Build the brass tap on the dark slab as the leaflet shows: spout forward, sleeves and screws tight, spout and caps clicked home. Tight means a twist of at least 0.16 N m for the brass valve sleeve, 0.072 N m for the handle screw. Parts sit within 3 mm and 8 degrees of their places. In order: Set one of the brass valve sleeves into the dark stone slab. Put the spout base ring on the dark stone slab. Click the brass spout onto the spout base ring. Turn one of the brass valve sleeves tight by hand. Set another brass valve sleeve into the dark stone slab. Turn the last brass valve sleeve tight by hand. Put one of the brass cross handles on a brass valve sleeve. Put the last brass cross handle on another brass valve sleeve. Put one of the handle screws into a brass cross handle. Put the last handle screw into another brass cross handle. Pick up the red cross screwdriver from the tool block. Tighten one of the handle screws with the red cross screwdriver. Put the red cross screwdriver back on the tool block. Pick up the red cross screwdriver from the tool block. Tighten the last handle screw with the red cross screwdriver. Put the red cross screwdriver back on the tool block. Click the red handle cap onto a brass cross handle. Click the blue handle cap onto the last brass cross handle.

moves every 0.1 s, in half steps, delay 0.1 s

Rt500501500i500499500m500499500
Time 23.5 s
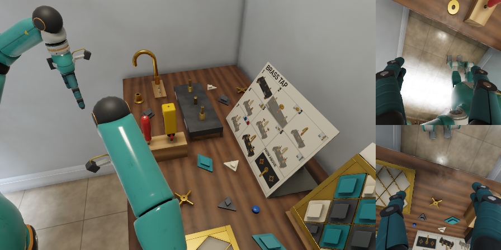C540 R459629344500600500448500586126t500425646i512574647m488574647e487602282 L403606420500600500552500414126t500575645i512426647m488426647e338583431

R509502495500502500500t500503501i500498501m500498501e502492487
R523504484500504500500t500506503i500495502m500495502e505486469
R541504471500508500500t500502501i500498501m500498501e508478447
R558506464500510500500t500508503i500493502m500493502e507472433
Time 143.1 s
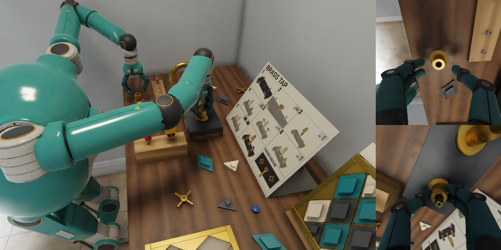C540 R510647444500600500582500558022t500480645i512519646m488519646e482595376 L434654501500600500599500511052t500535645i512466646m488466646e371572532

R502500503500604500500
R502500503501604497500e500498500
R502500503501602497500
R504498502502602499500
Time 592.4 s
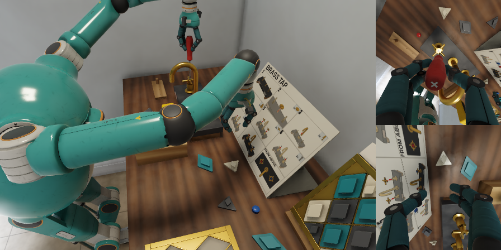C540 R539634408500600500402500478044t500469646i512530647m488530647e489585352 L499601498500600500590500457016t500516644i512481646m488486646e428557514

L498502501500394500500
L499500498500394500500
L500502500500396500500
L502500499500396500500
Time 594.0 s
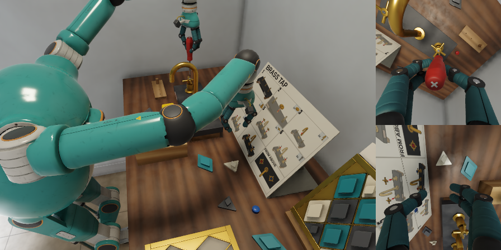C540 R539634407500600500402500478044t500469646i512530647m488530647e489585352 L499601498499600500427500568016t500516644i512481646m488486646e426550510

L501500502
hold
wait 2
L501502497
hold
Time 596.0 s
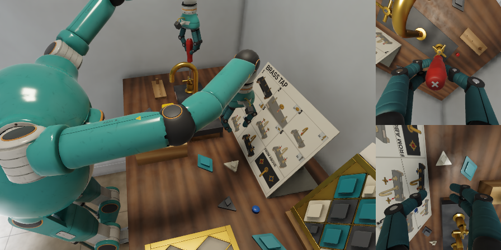C540 R539634407500600500402500478044t500469646i512530647m488530647e489585352 L499602496499600500426500568016t500516644i512481646m488486646e426550510

hold
L497498499
L497500499
hold
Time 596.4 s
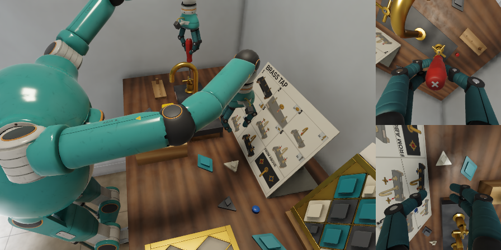C540 R539634407500600500402500478044t500469646i512530647m488530647e489585352 L499602496499600500426500568016t500516644i512481646m488486646e426550510

L501502502
L501504502
L500506500
L499506498
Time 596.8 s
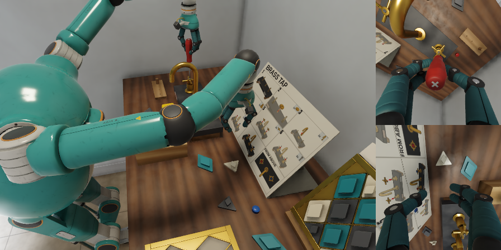C540 R539634407500600500402500478044t500469646i512530647m488530647e489585352 L499603497499600500426500568016t500516644i512481646m488486646e426550511

L499504498
L500506500
L500508500
hold
L501508502
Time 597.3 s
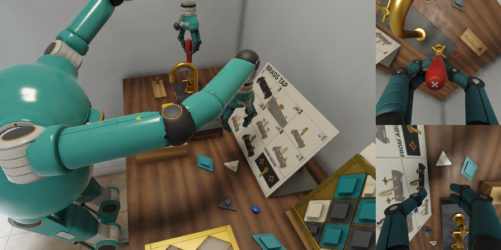C540 R538634407500600500402500478044t500469646i512530647m488530647e489585352 L499603496500600500426500568016t500516644i512481646m488486646e426550511

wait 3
Lt500479491i500521492m500515494
Lt500482492i500519493m500512495
L502508503t500484494i500517494m500511496
Lt500485494i500516494m500510496
L500506504t500486495i500515495m500509497
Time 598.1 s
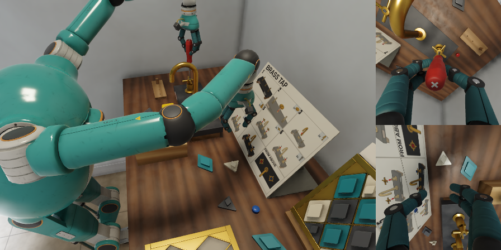C540 R538634407500600500402500478044t500469646i512530647m488530647e489585352 L499603496500600500426500568016t500516644i512481646m488486646e426550511

L500506507t500487495
L500506507i500514495m500508497
L500506507t500488495
Lt500488496i500514496
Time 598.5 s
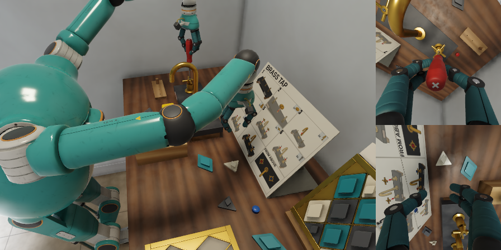C540 R539634407500600500402500478044t500469646i512530647m488530647e489585352 L499603497500600500426500568016t500517645i512481646m488486646e426550511

Li500513496
L499506503
Lm500507498
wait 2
L501508502500534500500e500498500
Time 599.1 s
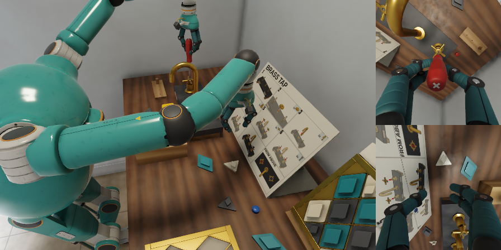C540 R539634407500600500402500478044t500469646i512530647m488530647e489585352 L499603498500600500426500568017t500517645i512481646m488486646e426550511

L501508502500568500500
L500508500501582502500
L499508503501582502500
L499508503498582501500
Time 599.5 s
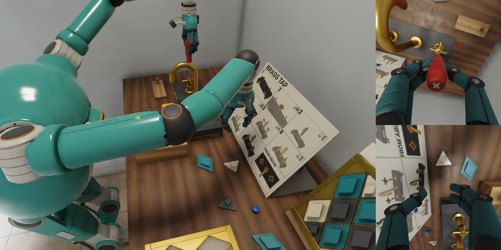C540 R538634407500600500402500478044t500469646i512530647m488530647e489585352 L499603498500600500473500596017t500517645i512481646m488486646e426551512

L501508502498576501500
L501508502500548500500
L501508502500518500500
hold
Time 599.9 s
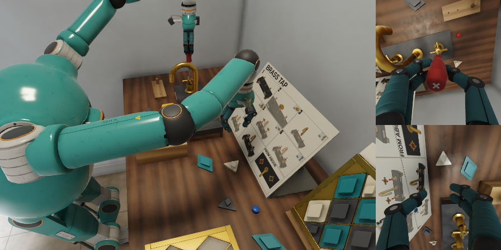C540 R538634407500600500402500478044t500469646i512530647m488530647e489585352 L499603498500600499509501600017t500517645i512481646m488486646e426553512

hold
L500508500501534502500
L500508500501570502500
L501508502500582500500e499504503
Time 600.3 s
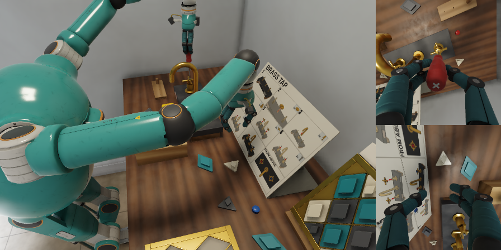C540 R538634407500600500402500478044t500469646i512530647m488530647e489585352 L499603498499600500534500594017t500517645i512481646m488486646e427554513

L501508502500582500500
L500508500500582500500
L500510500500578500500
L500510500500548500500
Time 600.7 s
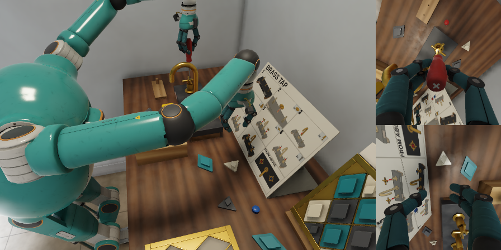C540 R538634407500600500402500478044t500469646i512530647m488530647e489585352 L499603498500600500581500559017t500517645i512481646m488486646e427555513

hold
hold
hold
L501510502498536501500
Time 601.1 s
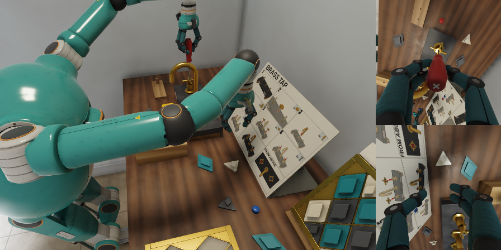C540 R538634407500600500402500478044t500469646i512530647m488530647e489585352 L499603498500600500585500553017t500517645i512481646m488486646e427555513

L501510502498570501500
L499510503500580500500
L499510503500582500500e499504503
L499510503501584502500
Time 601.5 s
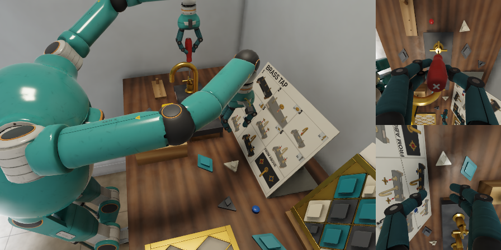C540 R538634407500600500402500478044t500469646i512530647m488530647e489585352 L499603498500600500600500500017t500517645i512481646m488486646e427556514

L501510502501578502500
L501510502498548501500
hold
hold
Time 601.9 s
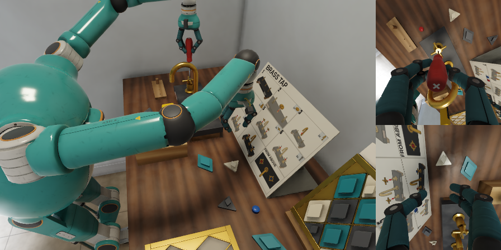C540 R538634407500600500402500478044t500469646i512530647m488530647e489585352 L499603498500600500593500464017t500517645i512481646m488486646e427557514

hold
L503510501501534502500
L503508501501570502500
L501508502498582501500
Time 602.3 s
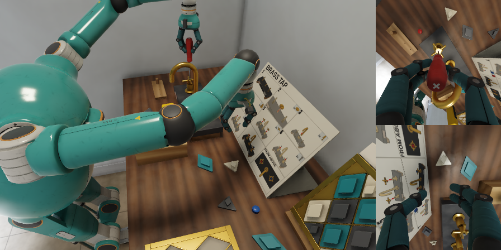C540 R538634407500600500402500478044t500469646i512530647m488530647e489585352 L499603498500600500581500441017t500517645i512481646m488486646e428558514

L501510502498582501500e499506503
L501510502500582500500t500487495i500512497
L500508500500576500500
L498510501499548503500
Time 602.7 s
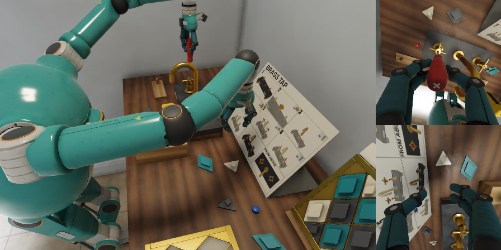C540 R538634407500600500402500478044t500469646i512530647m488530647e489585352 L499603498500600500534500406017t500517645i512481646m488486646e428559515

L498510501499518503500
hold
hold
L501510502500534500500
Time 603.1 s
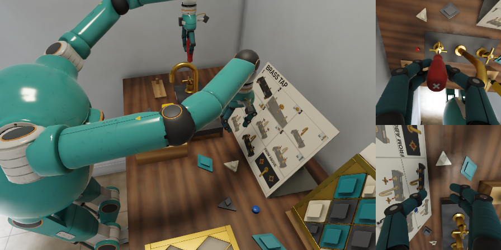C540 R538634407500600500402500478044t500469646i512530647m488530647e489585352 L499603498500600500527500404017t500517645i512481646m488486646e428560515

L501510502500570500500
L500510500498582501500
L500510500499582503500e501506502
L498510501499582503500
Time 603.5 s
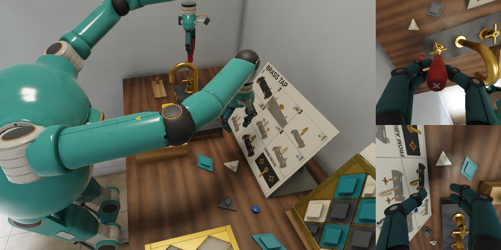C540 R538634407500600500402500478044t500469646i512530647m488530647e489585352 L499603498500600500472500404017t500517645i512481646m488486646e428561515

L498510501498576501500
L498510501500548500500
L498510501501518502500
L501510502
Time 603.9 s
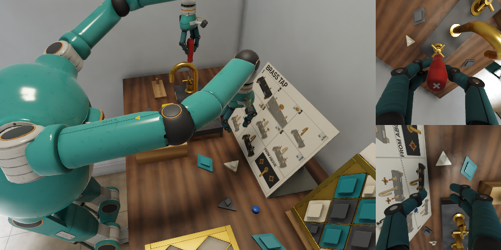C540 R538634407500600500402500478044t500469646i512530647m488530647e489585352 L499603498500600500439500420017t500517645i512481646m488486646e428562516

hold
hold
L498510501498534501500
L498510501498568501500
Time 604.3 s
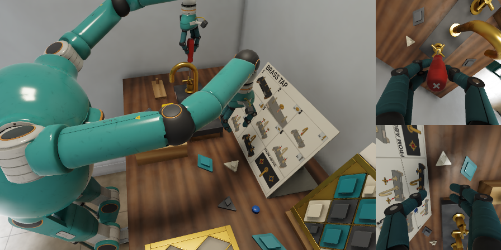C540 R538634407500600500402500478044t500469646i512530647m488530647e489585352 L499603498500600500432500427017t500517645i512481646m488486646e429562516

L499510503501582502500e501504502
L501510502501584502500
L500510500499582503500
L498510501499576503500
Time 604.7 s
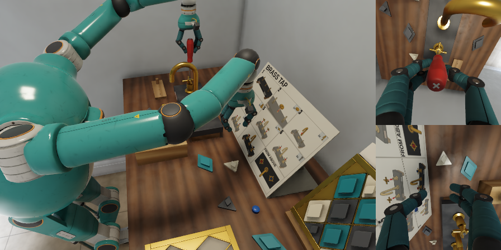C540 R538634407500600500402500478044t500469646i512530647m488530647e489585352 L499603498500600500402500479017t500517645i512481646m488486646e429563516

L499510503501548502500
L499510503500518500500
L501510502
hold
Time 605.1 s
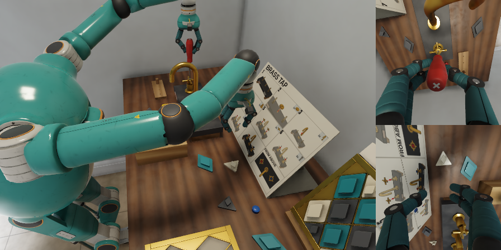C540 R538634407500600500402500478044t500469646i512530647m488530647e489585352 L499603498500600499400500501017t500517645i512481646m488486646e429564517

Lt500484494i500514496m500509497
L499508503t500476488i500521492m500515493
L499504503t500474486i500523491m500517492
L499502503
L501496502m500517493
L500492500i500524491
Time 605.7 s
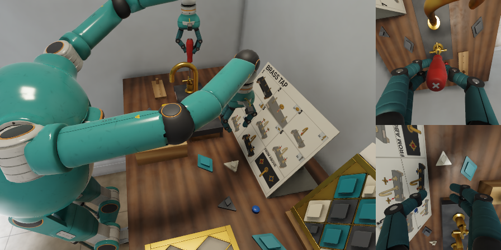C540 R539634407500600500402500478044t500469646i512530647m488530647e489585352 L499603498500600500400500501015t500516644i512481646m488486646e429564516

L500488500
L492480498501496502500
L481472495501492502500
L466480490500490500500
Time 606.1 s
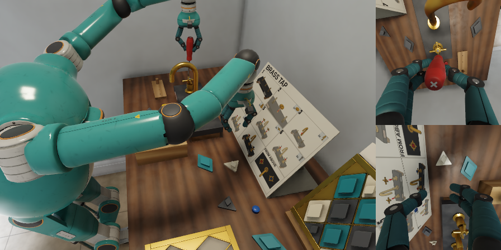C540 R539634407500600500402500478044t500469646i512530647m488530647e489584352 L498599498499600500400499499015t500516644i512480647m488486646e428562516

L454494485500488500500e463492520
L441500479500486500500
L432500475500484500500
L424498470500484500500
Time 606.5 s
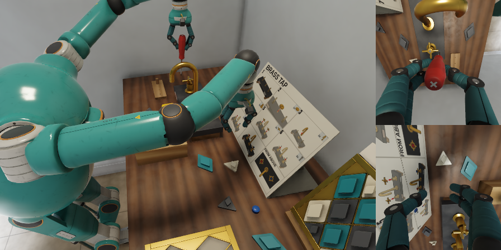C540 R539634407500600500402500478044t500469646i512530647m488530647e489585352 L487598494500600500401500489015t500515644i512480647m488486646e419561521

L421504465498484501500
L423506464498484501500e450496518
L426506465499484503500
L433504461499484503500
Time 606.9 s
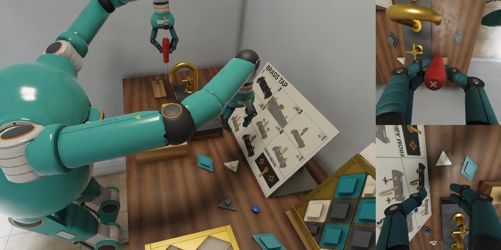C540 R539634407500600500402500478044t500469646i512530647m488530647e489585352 L470599486500600500403500477015t500515644i512480647m488486646e408560525

L443502455498484501500
L449500444498484501500
L453502437498484501500
L465504428500484500500e515480486
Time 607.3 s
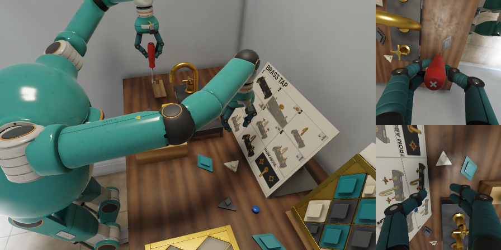C540 R539634407500600500402500478044t500469646i512530647m488530647e489585352 L457599476500600500406500465015t500515644i512480647m488486646e405559526

L474506420501484502500t500476488i500525490
L479506417499484503500
L483508420498484501500
L489510423498484501500
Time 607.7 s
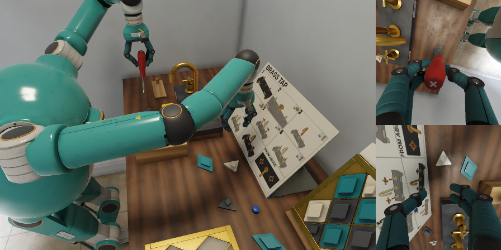C540 R539634407500600500402500478044t500469646i512530647m488530647e489585352 L451600458499600501411500454015t500515644i512480647m488486646e414554520

L496514426498484501500e547474461
L500514426499484498500
L505514425499484498500
L511514424498484501500
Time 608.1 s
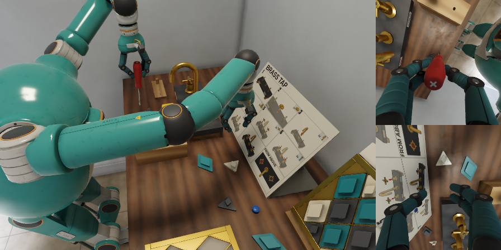C540 R539634407500600500402500478044t500469646i512530647m488530647e489585352 L450603442500600500418500443015t500515644i512480647m488486646e426548510

L517514423498484501500e556480437
L519514422500486500500
L520516421499486498500
L522520415499486498500e548490423
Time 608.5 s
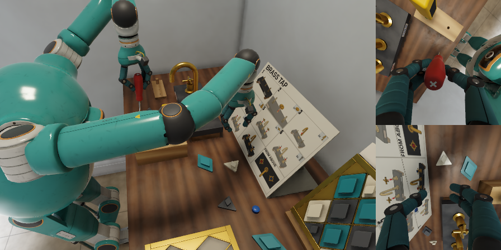C540 R539634408500600500402500478044t500469646i512530647m488530647e489585353 L454607425499600500425500434015t500515644i512480647m488486646e438545495

L523518417500488500500
L519516431500490500500
L514516450499490498500
L507524473i500526489
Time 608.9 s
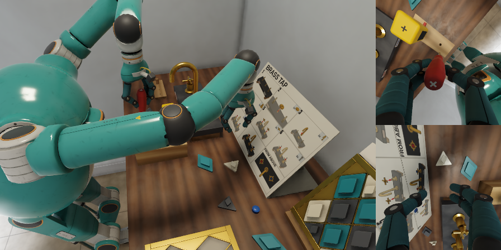C540 R539634407500600500402500478044t500469646i512530647m488530647e489585352 L458611408499600501431500428015t500515644i512480647m488486646e446544480

L504528491
L503518498
hold
hold
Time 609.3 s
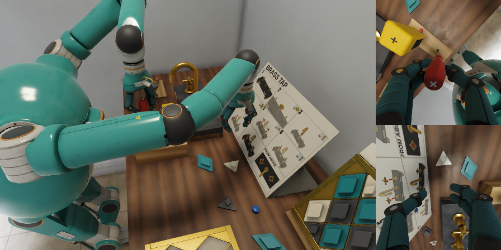C540 R539634408500600500402500478044t500469646i512530647m488530647e489585352 L459615406499600500432500427015t500515644i512480647m488486646e448546478

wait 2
L498500501
L498502501499500498500e495492499
L499502498
L501502497500500496500
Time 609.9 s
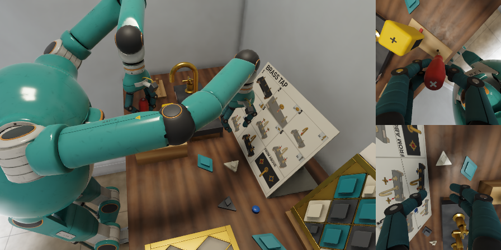C540 R539634407500600500402500478044t500469646i512530647m488530647e489585352 L459615406500600500432500427015t500515644i512480647m488486646e447545479

L502504499
L500502500501500497500
L500500500501500497500
L498500501500500496500
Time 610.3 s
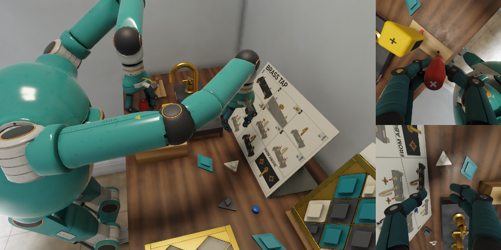C540 R539634407500600500402500478044t500469646i512530647m488530647e489585352 L459616405503600500432502426015t500515644i512480647m488486646e447544478

L498502501500500496500
hold
L500500500501500497500
hold
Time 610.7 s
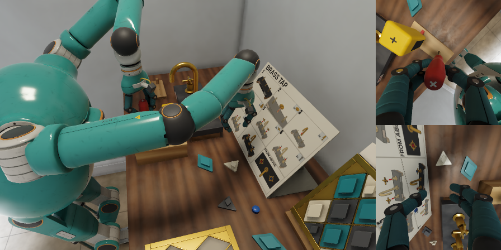C540 R539634407500600500402500478044t500469646i512530647m488530647e489585352 L459616406505600500432504426015t500515644i512480647m488486646e446544478

L498502501
hold
L501500502
hold
